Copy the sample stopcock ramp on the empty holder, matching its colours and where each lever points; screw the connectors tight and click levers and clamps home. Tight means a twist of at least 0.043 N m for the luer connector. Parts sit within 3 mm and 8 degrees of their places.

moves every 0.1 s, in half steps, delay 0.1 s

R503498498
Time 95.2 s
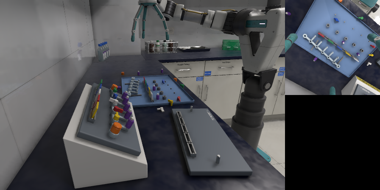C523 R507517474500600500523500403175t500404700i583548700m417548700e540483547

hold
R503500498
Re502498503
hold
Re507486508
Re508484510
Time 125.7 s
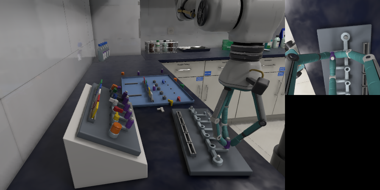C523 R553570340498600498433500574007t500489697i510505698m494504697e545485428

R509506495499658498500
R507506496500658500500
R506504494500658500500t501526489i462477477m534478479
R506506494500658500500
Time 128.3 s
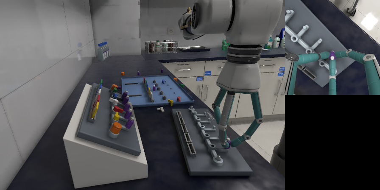C523 R553570338502600500526500404010t500487698i511506698m492504698e551502427

Rt500498500i501501500m499501500
Rt500496500i503501500m497502500
Rt500497500
Rt500499500i502501500m496502500
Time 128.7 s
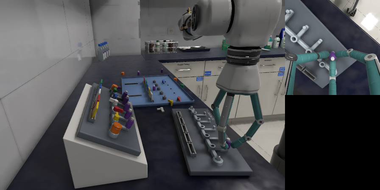C523 R553571338502600501526500404017t500483698i514507698m490506698e551502427

Rt500499501i502502501m495503501
R503496498t500498501i502502501m495503501
R505484502499496503500t500497501i502502501m496502501
R508472502498488505500
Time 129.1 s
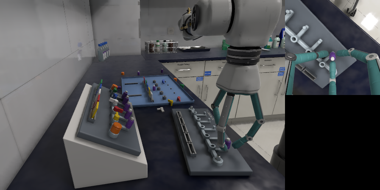C523 R553571338502600501526500404024t500481699i516509699m484509699e551502427

R509472504498468505500
R508482502499446503500
R504490500501414502500i501500500
R502496499500386500500
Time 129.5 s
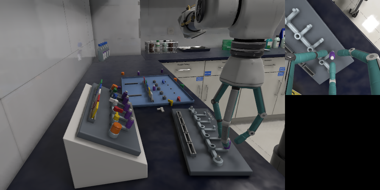C523 R554567339500600500543500410027t500480699i517510699m483510699e550499428

R502498499500364500500
R503498501500354500500
R502498499500352500500
R502498499500350500500
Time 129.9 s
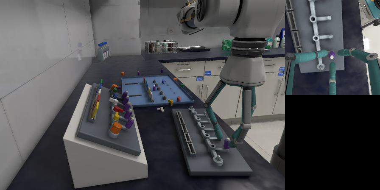C523 R553567339500600500591500459027t500480699i518510699m483510699e548495428

R502498499500350500500
R502498499500350500500
R504498500501350502500
R503498498501350502500
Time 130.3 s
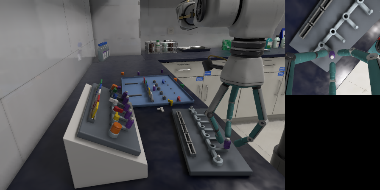C523 R553567339500600500593500536027t500480699i518510699m483510699e547491428

R504498500500350500500
R502496499500350500500
R502496499500350500500
R503498501500350500500
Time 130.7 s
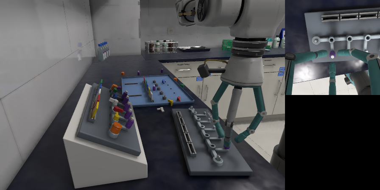C523 R553567339500600500539500592027t500480699i518510699m483510699e546488427

R503498498500350500500
R503498501500350500500
R502498499500348500500
R503498501500348500500
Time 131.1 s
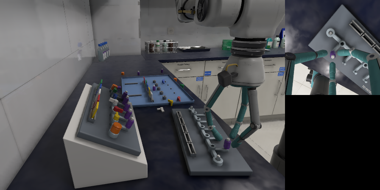C523 R553567339500600500462500592027t500480699i518510699m483510699e545485427

R503498498500350500500
R503498498500350500500
R502498499500350500500
R502496499500350500500
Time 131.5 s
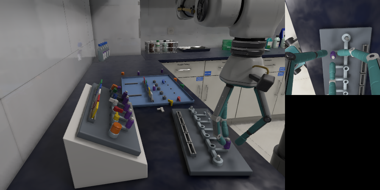C523 R553567339500600500407500537027t500480699i518510699m483510699e545483427

R503498501501350502500
R503500501501354502500
R504506500500372500500
R503514498500396500500
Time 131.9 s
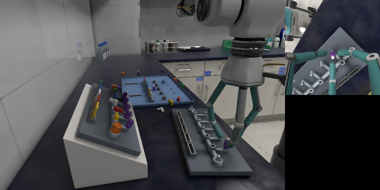C523 R553567339500600500408500460027t500480699i518510699m483510699e545481427

R502514499500432500500
hold
hold
hold
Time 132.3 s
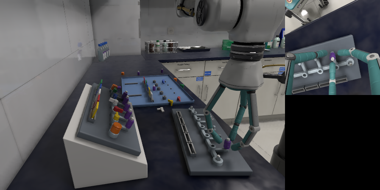C523 R553569339500600499429500429027t500480699i518510699m483510699e545481426

hold
hold
Rt500502500i498499500m501499500
Rt500507500i493496500m506496500
Rt500503500i498499500m501499500
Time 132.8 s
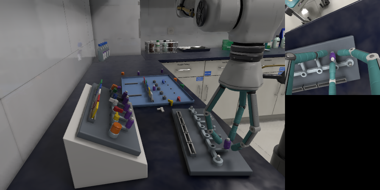C523 R553570339500600500430500429022t500483699i515508699m485509699e545481426

Rt500504499i493496498m506497498
Rt500501500i498499500m501500500
Rt500503501i497498501m502499501
Rt500503501i498499501m501499501
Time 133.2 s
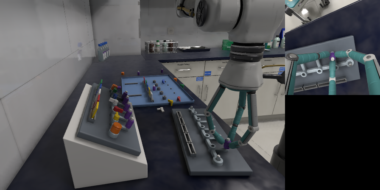C523 R553570339500600500430500429014t500486699i511506699m488507699e545481426

Rt500504500i497498500m503498500
Ri499500500m504498500
Rt500506498i491495497m507496498
Rt500512496i483491493m515492494
Ri484491493m514492494
Rm514492494
Rt500510496
R503498498500504500500
R503500498500522500500
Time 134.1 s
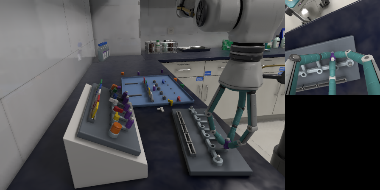C523 R553570339500600500430500429009t500490699i509505699m490506699e545481426

R503500498500548500500
R504498500500586500500
R504498500500618500500
R503498501500640500500
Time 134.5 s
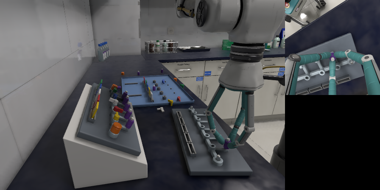C523 R553570339500600500413500451009t500490699i509505699m490506699e545482426

R502498499500650500500t500511496i484492493m515492493
R502500499500654500500t500512495i482490492m517491492
R502498499500654500500t500514495i480489491m519489491
R502498499500656500500i479489490m520489491
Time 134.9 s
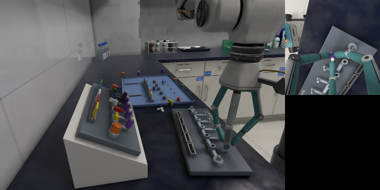C523 R553570339500600500404500527008t500490699i509505699m490506699e545485427

R503498498500656500500t500514495
R504498500500656500500
R504498500500656500500
R504498500500654500500
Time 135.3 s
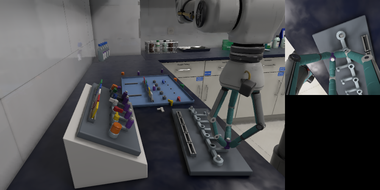C523 R553570339500600500454500589008t500490699i509505699m490506699e546487427

R504498500500654500500
R504498500500654500500
R504498500500656500500
R504498500500656500500
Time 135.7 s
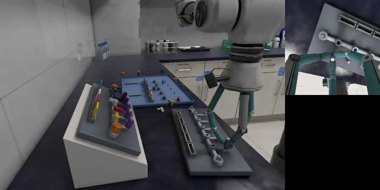C523 R553570339500600500534500594008t500490699i509505699m491506699e547491428

R504498500500652500500
R504498500500636500500
R503498498500616500500
R503498498501598502500
